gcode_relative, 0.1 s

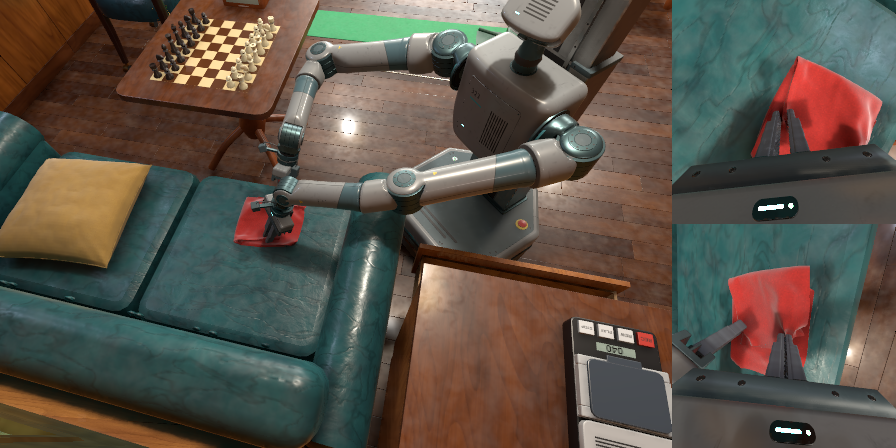R 720 -279 486, 44 19 -88, -63 -63 -45, 2. L 813 -187 471, 38 -14 -91, -8 -99 11, 14. Camera 885 471 1604, -22 -44 -87, -85 52 -5

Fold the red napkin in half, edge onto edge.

T1 G91 G1 X0.0 Y0.0 Z0.0 A0.0 B0.0 C0.0 S0.0
T2 G91 G1 X-0.4 Y0.5 Z0.3 A0.1 B-0.4 C0.0 S6.8
